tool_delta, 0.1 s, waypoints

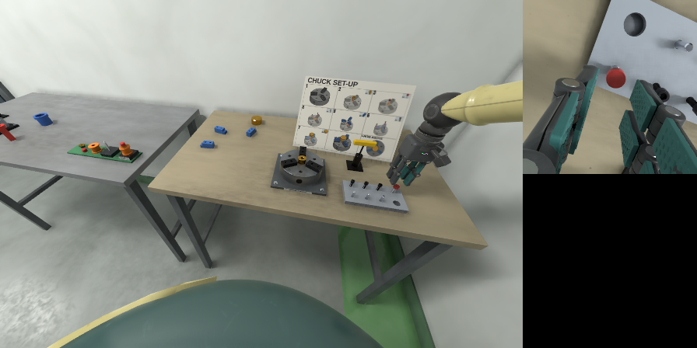R 463 445 452, 0 100 0, -99 0 11, 32. Base. Head 44 44. Camera 522, 0 69 72, 100 0 0

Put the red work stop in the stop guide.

R500500503500499501500 B500500500
